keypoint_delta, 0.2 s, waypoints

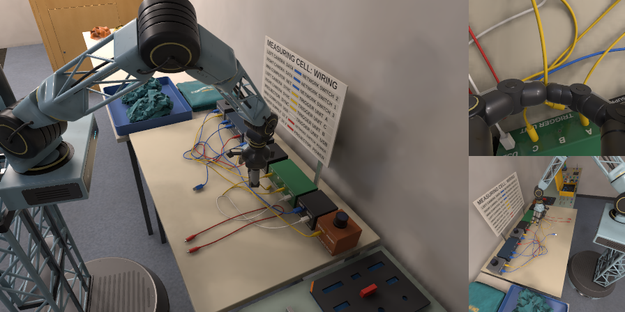R 71 826 909, -7 99 9, -7 -9 99, 0, tips 0 -12 158, 30 101 174, 0 7 160, -30 103 173. Base. Camera 909, 1 62 79, 100 -1 0

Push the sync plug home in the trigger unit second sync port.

R510467502505500499505500499t500507496i500497501m500488493r500504497 B500500500
